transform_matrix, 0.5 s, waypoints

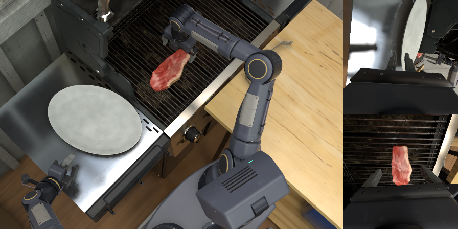R 506 -393 103, 0 0 -100, -99 -11 0, 110. L 501 161 59, 28 -78 -56, 19 -53 83, 21. Camera 36 254 1605, 20 -28 -94, -73 -68 5
right matrix: 0.109 -0.994 -0.001 0.506 -0.994 -0.109 0.003 -0.393 -0.003 0.000 -1.000 0.103; gripper: 0.110
left matrix: 0.941 0.189 0.282 0.501 0.339 -0.527 -0.779 0.161 0.001 0.829 -0.560 0.059; gripper: 0.021

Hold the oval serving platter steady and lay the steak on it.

right matrix: 0.083 -0.997 -0.001 0.505 -0.997 -0.083 0.003 -0.394 -0.004 0.001 -1.000 0.098
left matrix: 0.938 0.190 0.290 0.502 0.346 -0.510 -0.787 0.158 -0.002 0.839 -0.544 0.057
